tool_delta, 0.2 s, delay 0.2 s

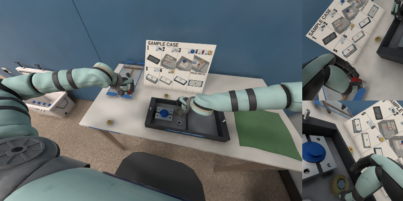R 160 497 310, 0 100 1, -22 -1 97, 51, tips 11 8 104, 18 69 105, 3 74 106. L -123 414 369, 0 100 1, -52 1 -86, 9, tips 13 -27 104, 18 -48 105, 3 -50 106. Base. Head 14 49. Camera 1401, -2 80 59, 100 2 0

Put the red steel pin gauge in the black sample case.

R487498446502500505499t500500500i500501500m501499500 L562495502500500507491t500495499i499502500m500504499 B500500500
